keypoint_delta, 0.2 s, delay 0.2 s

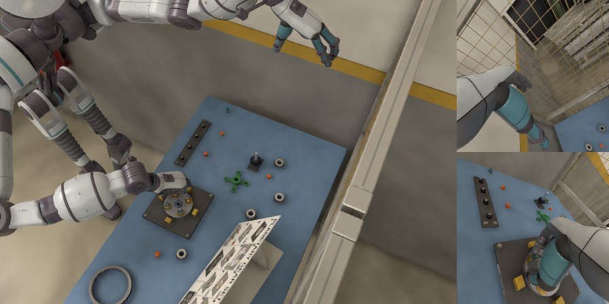R -210 1421 738, 1 100 1, 95 -1 31, 7, tips 25 37 134, 27 72 136, 9 56 79. L 187 790 821, 15 98 10, -90 10 43, 119, tips 21 14 152, 30 -130 154, 6 -130 154. Camera 1458, -1 84 54, 100 1 0

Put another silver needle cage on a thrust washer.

R501485500491500498509500504t500493500i499510500m500499506 L500500500
